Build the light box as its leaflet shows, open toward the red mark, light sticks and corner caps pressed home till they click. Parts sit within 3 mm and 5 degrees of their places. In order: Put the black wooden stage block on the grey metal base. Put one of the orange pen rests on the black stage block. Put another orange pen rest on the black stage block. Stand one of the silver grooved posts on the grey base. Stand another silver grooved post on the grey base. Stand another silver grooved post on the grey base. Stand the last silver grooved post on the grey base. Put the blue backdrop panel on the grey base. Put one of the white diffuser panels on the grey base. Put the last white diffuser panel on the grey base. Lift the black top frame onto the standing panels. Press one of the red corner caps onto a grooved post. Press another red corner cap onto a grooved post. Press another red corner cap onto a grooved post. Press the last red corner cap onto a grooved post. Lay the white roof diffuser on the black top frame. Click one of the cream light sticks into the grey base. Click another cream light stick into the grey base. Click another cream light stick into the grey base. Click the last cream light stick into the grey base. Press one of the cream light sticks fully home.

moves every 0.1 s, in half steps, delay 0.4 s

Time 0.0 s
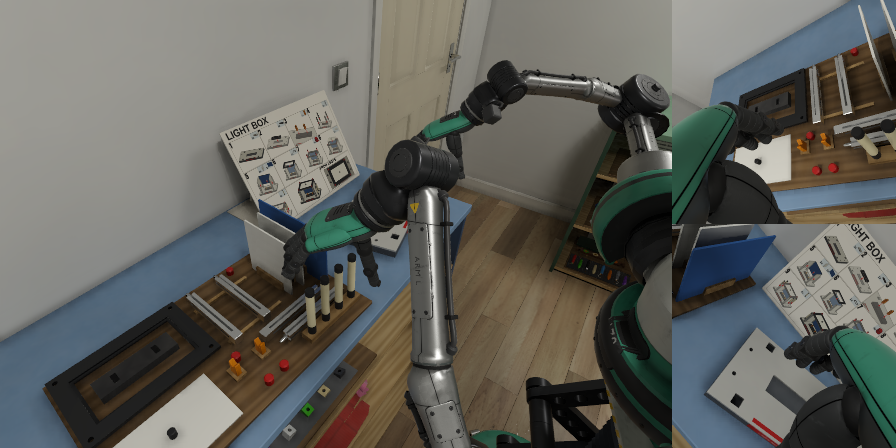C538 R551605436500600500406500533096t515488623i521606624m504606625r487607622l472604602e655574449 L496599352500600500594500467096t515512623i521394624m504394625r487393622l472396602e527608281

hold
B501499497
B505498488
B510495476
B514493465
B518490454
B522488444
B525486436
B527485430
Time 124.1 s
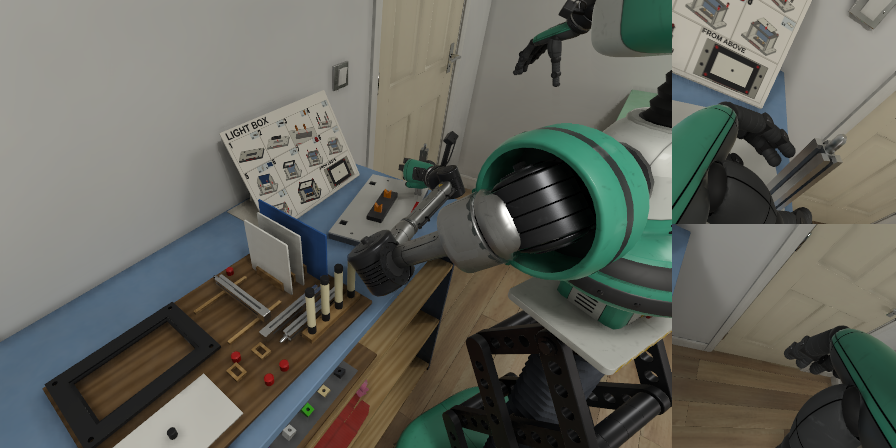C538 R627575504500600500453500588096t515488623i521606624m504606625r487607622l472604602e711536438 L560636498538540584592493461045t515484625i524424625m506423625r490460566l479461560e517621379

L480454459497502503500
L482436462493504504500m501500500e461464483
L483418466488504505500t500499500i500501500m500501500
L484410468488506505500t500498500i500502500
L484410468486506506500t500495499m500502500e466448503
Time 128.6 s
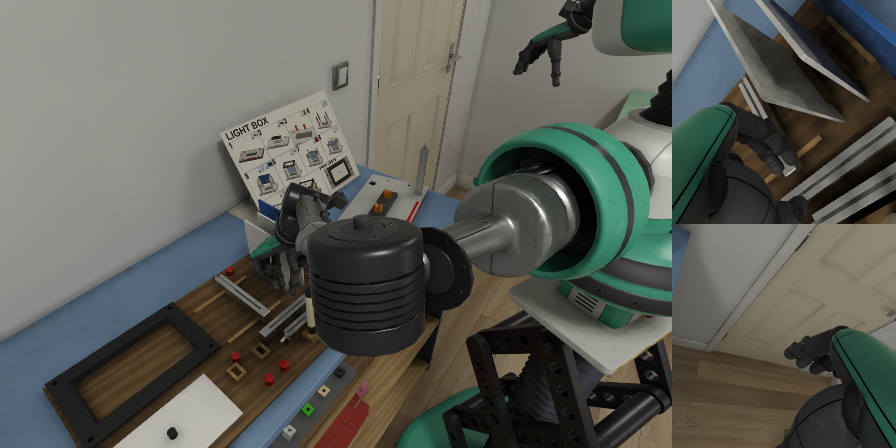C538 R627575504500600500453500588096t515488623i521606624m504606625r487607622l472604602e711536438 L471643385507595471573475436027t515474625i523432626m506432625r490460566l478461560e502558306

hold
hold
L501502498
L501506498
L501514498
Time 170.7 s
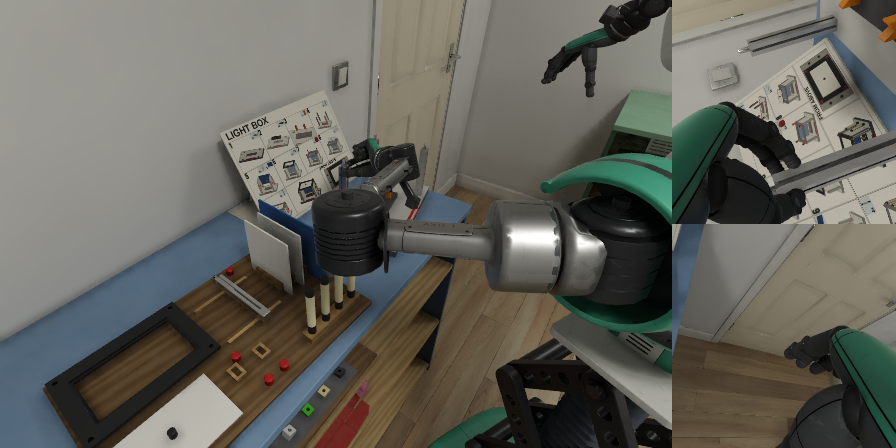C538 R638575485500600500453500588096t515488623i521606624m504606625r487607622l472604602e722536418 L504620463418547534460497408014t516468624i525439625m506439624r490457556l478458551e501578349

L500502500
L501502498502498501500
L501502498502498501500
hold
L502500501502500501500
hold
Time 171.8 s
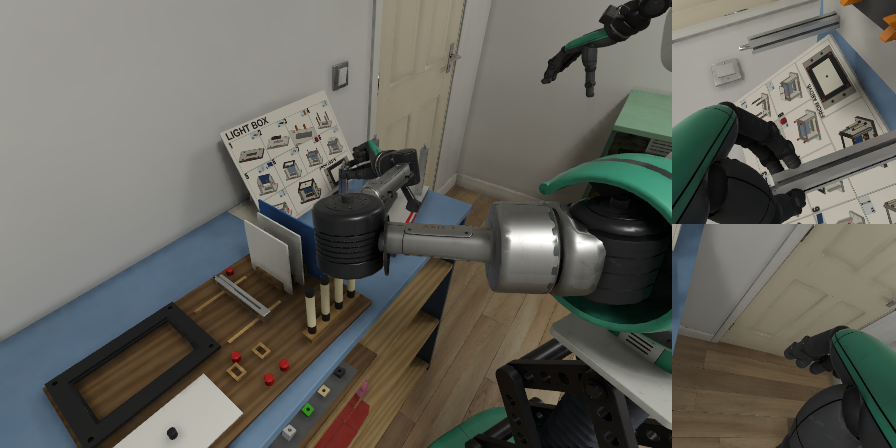C538 R638575485500600500453500588096t515488623i521606624m504606625r487607622l472604602e722536418 L504621463417545534462500408014t516468624i525439625m506439624r490457556l478458551e501580349

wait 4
L501500498
hold
hold
L501500498
hold
L501498498
L501498498
hold
hold
hold
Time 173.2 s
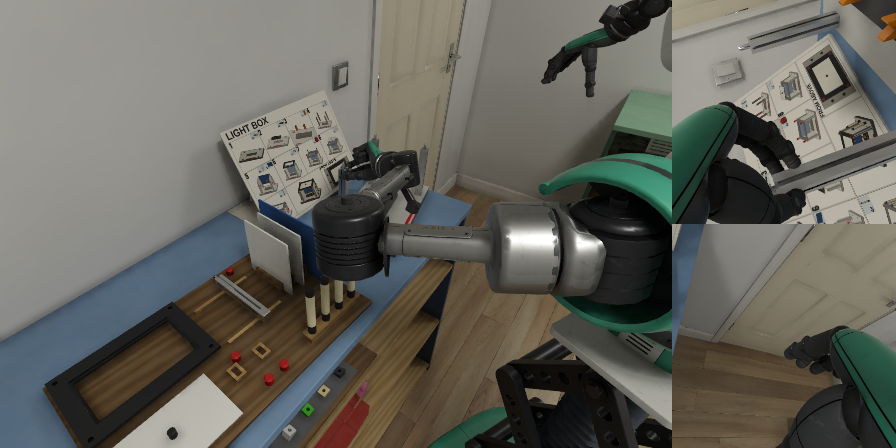C538 R638575485500600500453500588096t515488623i521606624m504606625r487607622l472604602e722536418 L504622463417544535462501408014t516468624i525439625m506439624r490457556l478458551e501580348

L501500498
L501502498
L500504500
hold
L502502501
L502504499
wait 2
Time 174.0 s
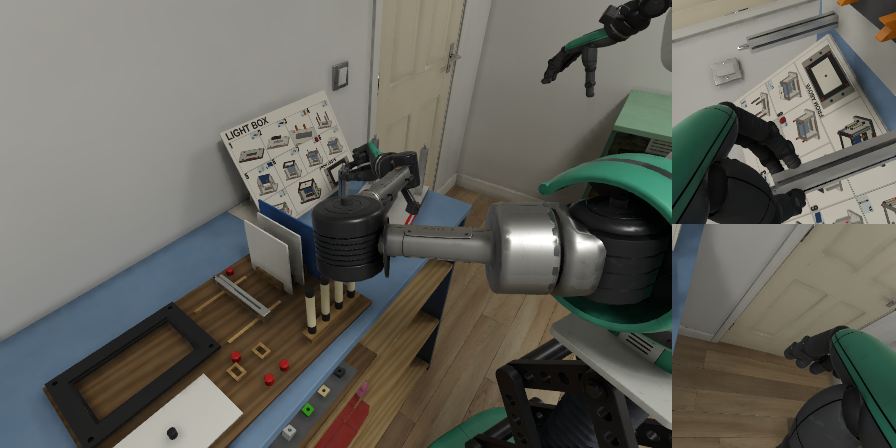C538 R638575485500600500453500588096t515488623i521606624m504606625r487607622l472604602e722536418 L504622462417544535462501408014t516468624i525439625m506439624r490457556l478458551e501580348

L498504499
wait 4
L500502500
hold
L499500502
hold
hold
L500498500
hold
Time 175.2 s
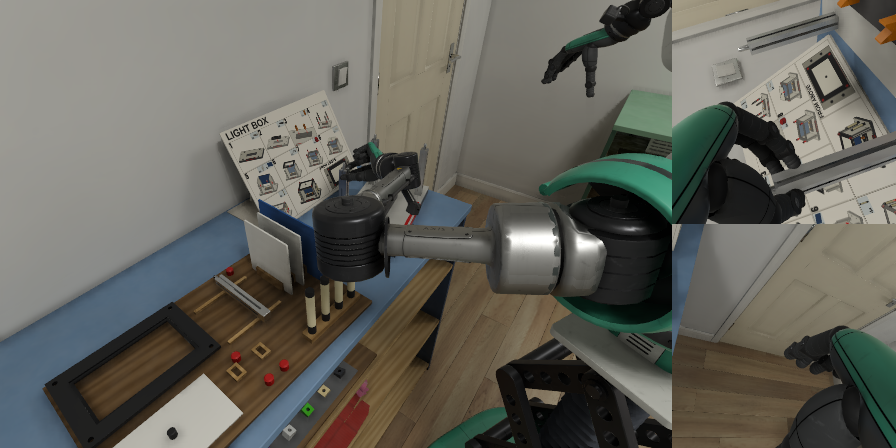C538 R638575485500600500453500588096t515488623i521606624m504606625r487607622l472604602e722536418 L505622462417544535462501408014t515468624i524439625m506439624r490457556l478458551e501581348

hold
hold
hold
hold
L499498502
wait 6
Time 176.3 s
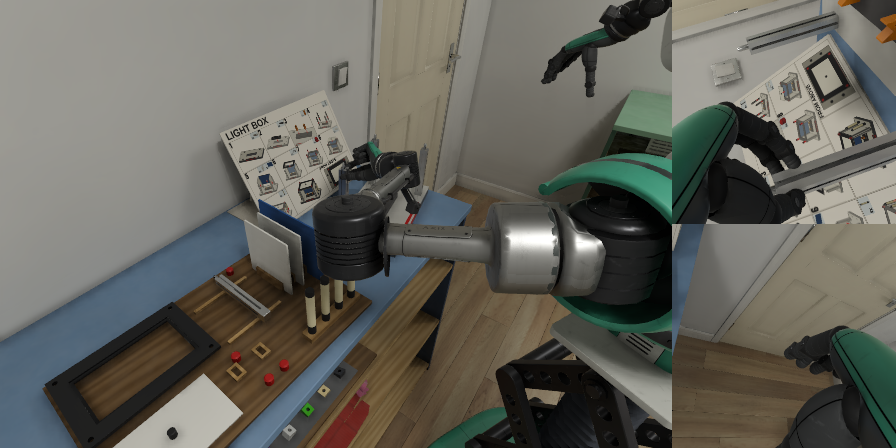C538 R638575485500600500453500588096t515488623i521606624m504606625r487607622l472604602e722536418 L504622463417545535462501408014t516468624i525439625m506439624r490457556l478458551e501580349

L501498502
hold
hold
L500500500
hold
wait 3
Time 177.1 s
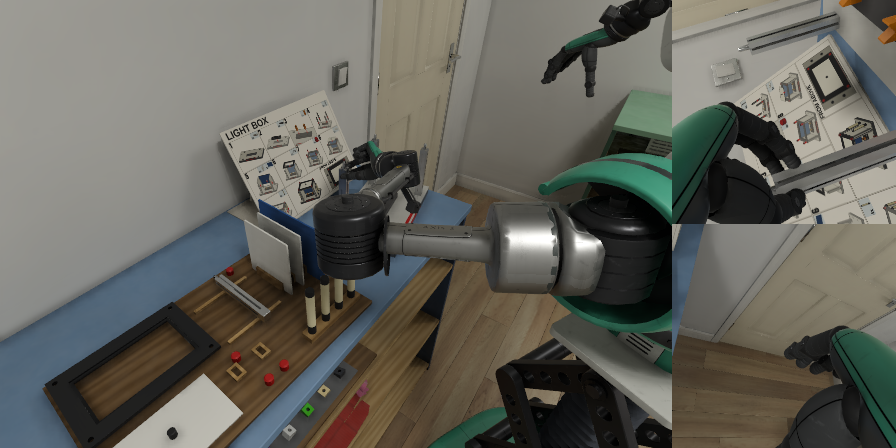C538 R638575485500600500453500588096t515488623i521606624m504606625r487607622l472604602e722536418 L505622464417544535462501408014t516468624i525439625m506439624r490457556l478458551e501580349

hold
L501498498
hold
L501498498
L501498498
L499498498
L499498498
L501498496
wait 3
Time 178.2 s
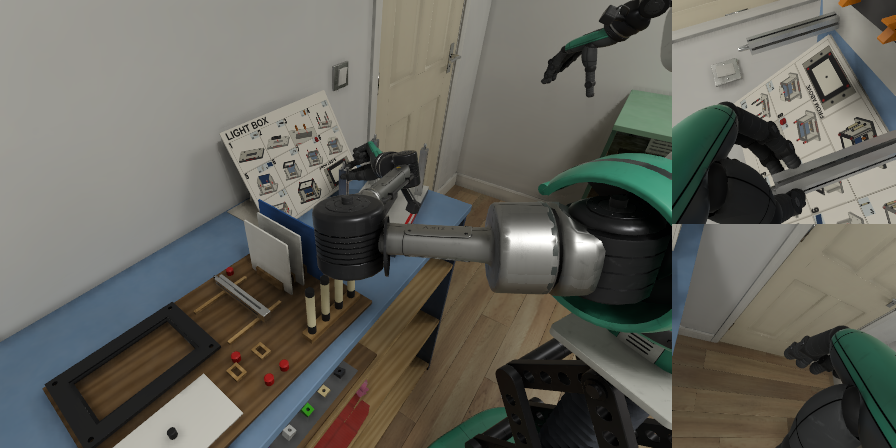C538 R638575485500600500453500588096t515488623i521606624m504606625r487607622l472604602e722536418 L504622463417544535462501408014t516468624i525439625m506439624r490457556l478458551e501580349

hold
hold
hold
L499498498
hold
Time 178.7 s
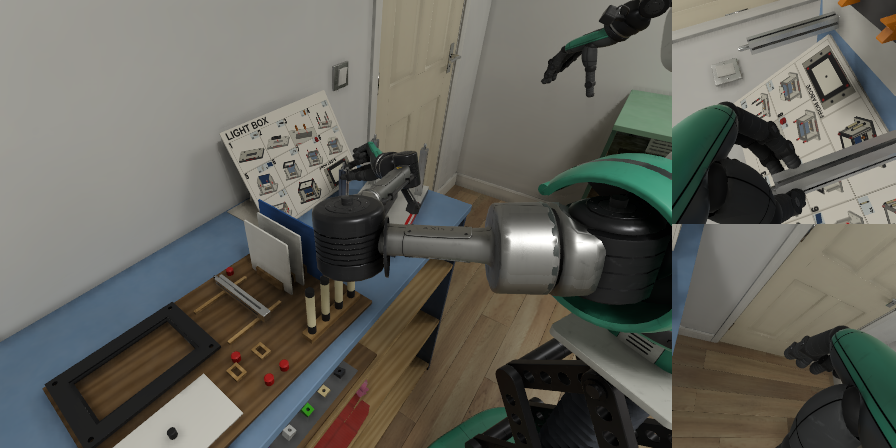C538 R638575485500600500453500588096t515488623i521606624m504606625r487607622l472604602e722536418 L504622463417544535462501408014t516468624i525439625m506439624r490457556l478458551e501580348

hold
hold
hold
hold
L500500500
hold
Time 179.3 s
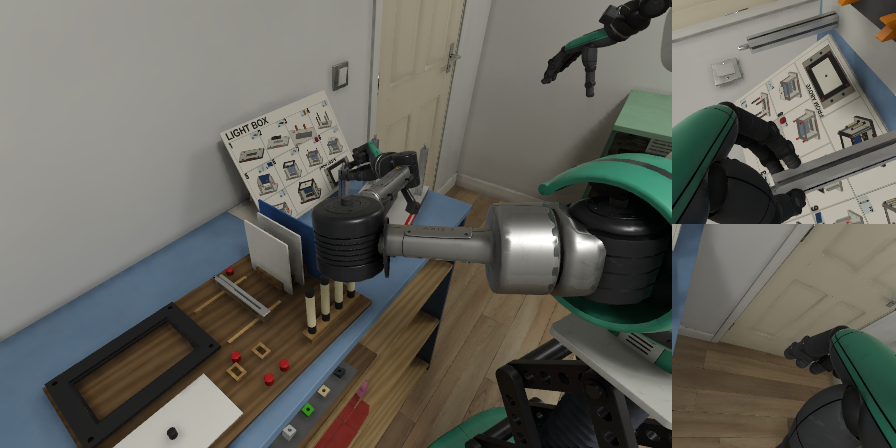C538 R638575485500600500453500588096t515488623i521606624m504606625r487607622l472604602e722536418 L504622462417544535462501408014t516468624i525439625m506439624r490457556l478458551e501580348

hold
hold
hold
L502500501
hold
hold
L501500498
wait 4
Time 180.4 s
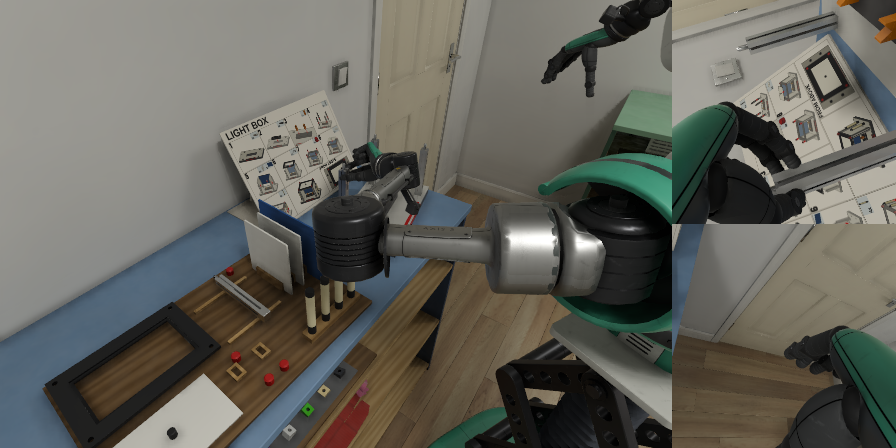C538 R638575485500600500453500588096t515488623i521606624m504606625r487607622l472604602e722536418 L504622463417544535462501408014t516468624i525439625m506439624r490457556l478458551e501581348

hold
L500500500
hold
L500500500
hold
L500500500
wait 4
L500500500
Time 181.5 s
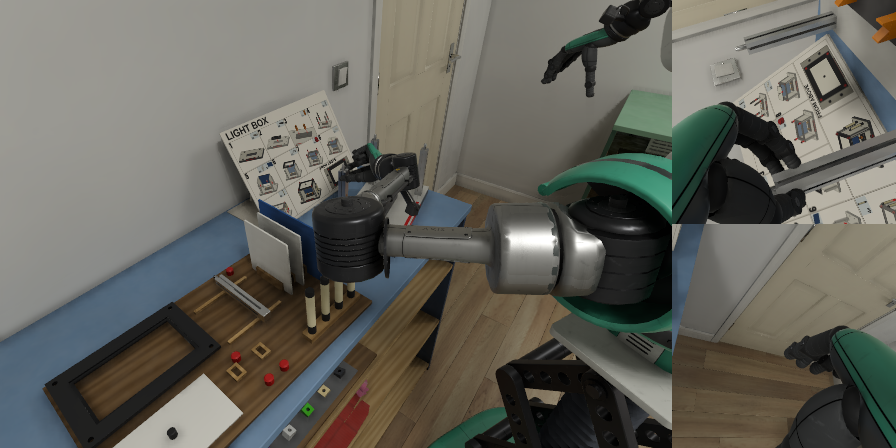C538 R638575485500600500453500588096t515488623i521606624m504606625r487607622l472604602e722536418 L504623463417544535462501408014t516468624i525439625m506439624r490457556l478458551e501581348

L500504500
L500506500
L502506501
L502508501i497513496m499510496
L502508501
L500506500
L500506500
L500506500
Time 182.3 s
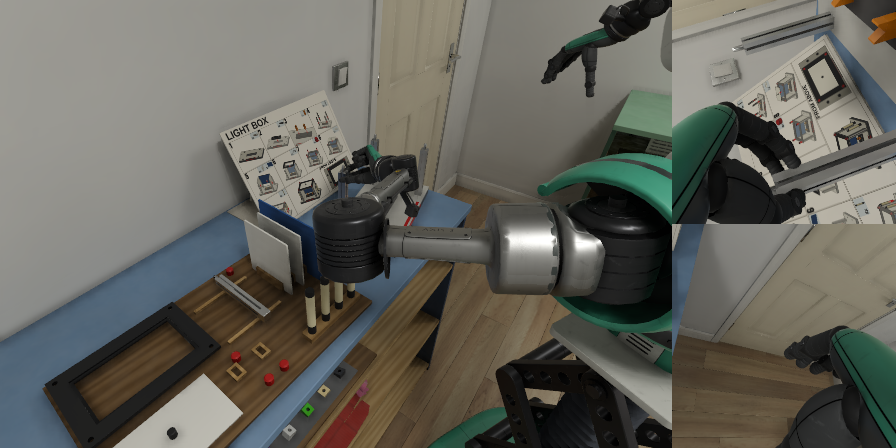C538 R638575485500600500453500588096t515488623i521606624m504606625r487607622l472604602e722536418 L504624463417544535462501408014t516468624i525439625m506439624r490457556l478458551e501582349

L500504500
hold
Lt502477491
hold
hold
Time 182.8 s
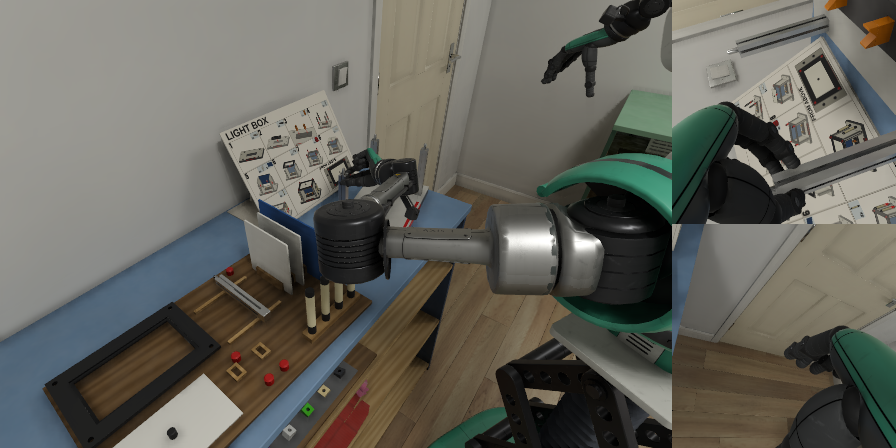C538 R638575485500600500453500588096t515488623i521606624m504606625r487607622l472604602e722536418 L504626463417545535462501408014t516468624i524438625m506439625r490457556l478458551e501583349

L500500500t501488497i499507498m500505498
Lt501500500i500501500m500501500
Lt500501500i500499500m500499500
L501498498t500501500i500498500m500498500
Lt500501500i500498500m500498500
Lt500502500i500497500m500497500
Lt500508500i500492500m500492500r500502503l500501503
